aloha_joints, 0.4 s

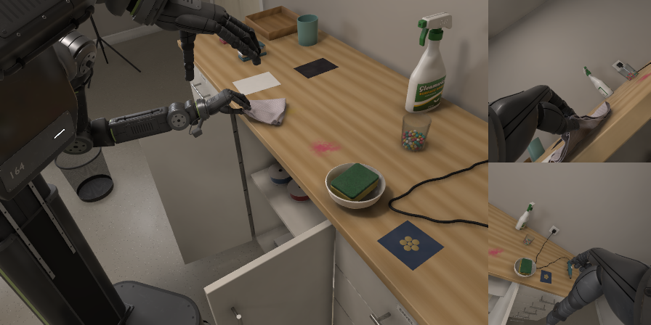R joints 123 18 -90 92 -95 69 -125, 521 63 1303, 16 8 -98, 89 43 17, 81, tips 13 -10 103, 18 89 104, 3 90 105, -11 90 102, -24 88 86. L joints -32 3 38 116 31 2 -10, 347 503 923, 70 44 -56, -47 -30 -83, 1, tips 12 -31 106, 17 -44 106, 3 -44 107, -11 -38 103, -23 -40 92. Torso joints 774. Camera 773 -417 1562, -35 69 -64, 93 35 -13
[-0.555, 0.046, 0.662, 2.027, 0.545, 0.035, -0.181, 0.01, 0.012, -0.031, 0.106, 0.017, -0.044, 0.106, 0.003, -0.044, 0.107, -0.011, -0.038, 0.103, -0.023, -0.040, 0.092, 2.153, 0.311, -1.566, 1.603, -1.659, 1.213, -2.182, 1.00, 0.013, -0.010, 0.103, 0.018, 0.089, 0.104, 0.003, 0.090, 0.105, -0.011, 0.090, 0.102, -0.024, 0.088, 0.086, 0.774]

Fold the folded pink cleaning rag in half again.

[-0.401, 0.126, 0.788, 2.143, 0.438, -0.359, -0.042, 0.00, 0.014, -0.048, 0.100, 0.017, -0.035, 0.103, 0.003, -0.038, 0.104, -0.011, -0.038, 0.103, -0.023, -0.041, 0.092, 2.153, 0.311, -1.566, 1.601, -1.659, 1.213, -2.182, 1.00, 0.013, -0.010, 0.103, 0.018, 0.089, 0.104, 0.003, 0.090, 0.105, -0.011, 0.090, 0.102, -0.024, 0.088, 0.086, 0.774]
